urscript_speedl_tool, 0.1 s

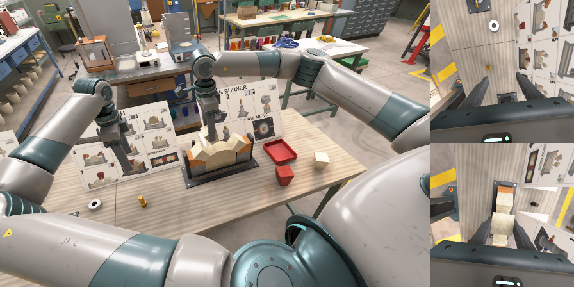R -39 471 577, 2 100 1, -31 0 95, 56. L -327 495 474, 0 100 1, -33 -1 94, 80. Base. Camera 693, -3 68 74, 100 4 0

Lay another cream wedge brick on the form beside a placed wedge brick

speedl(in_tool([0.004, 0.002, 0.088, 0.06, -0.01, -0.07]), a=5) # right
rq_move(164) # right
speedl(in_tool([0.000, 0.000, 0.000, 0.00, 0.00, 0.00]), a=5) # left
rq_move(96) # left
set_base([0.000, 0.000, 0.00])
